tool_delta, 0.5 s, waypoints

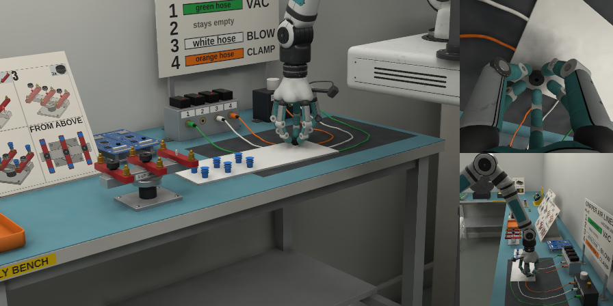R 149 489 1839, 0 100 0, -99 0 -15, 34, tips 0 -25 146, 24 -7 147, 15 20 147, -14 20 147, -23 -8 147. Camera 1399, -1 28 96, 100 3 0

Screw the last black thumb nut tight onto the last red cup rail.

R500500507500500500492t500504500i495501500m497496500r503495500l505502500
